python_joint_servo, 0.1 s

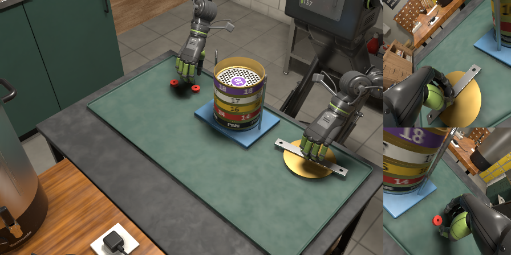R joints 108 51 -124 113 58 -43 61, 504 -194 71, -1 0 -100, 96 29 -1, 33, tips 15 23 124, 21 71 125, 4 71 125, -13 71 121, -28 74 109. L joints 45 62 -51 114 47 -67 43, 493 279 48, 0 0 -100, -100 8 0, 19, tips 15 -29 124, 21 -63 126, 4 -63 126, -13 -56 122, -27 -58 109. Torso joints 408. Camera 1241 614 899, -47 -54 -70, -73 68 -3
right.servo_j([1.877, 0.897, -2.163, 1.965, 1.019, -0.757, 1.069])
right.gripper.move(0.033)
right.move_thumb(0.015, 0.023, 0.124)
right.move_index(0.021, 0.071, 0.125)
right.move_middle(0.004, 0.071, 0.125)
right.move_ring(-0.013, 0.071, 0.121)
right.move_little(-0.028, 0.074, 0.109)
left.servo_j([0.789, 1.082, -0.888, 1.991, 0.817, -1.176, 0.752])
left.gripper.move(0.019)
left.move_thumb(0.015, -0.029, 0.124)
left.move_index(0.021, -0.063, 0.126)
left.move_middle(0.004, -0.063, 0.126)
left.move_ring(-0.013, -0.056, 0.122)
left.move_little(-0.027, -0.058, 0.109)
torso.move(0.408)

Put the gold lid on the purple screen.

right.servo_j([1.854, 0.898, -2.161, 1.967, 0.978, -0.752, 1.094])
left.servo_j([0.787, 1.083, -0.889, 1.990, 0.817, -1.175, 0.752])
left.gripper.move(0.003)
left.move_thumb(0.018, -0.058, 0.113)
left.move_index(0.020, -0.045, 0.119)
left.move_middle(0.004, -0.053, 0.122)
left.move_ring(-0.013, -0.057, 0.122)
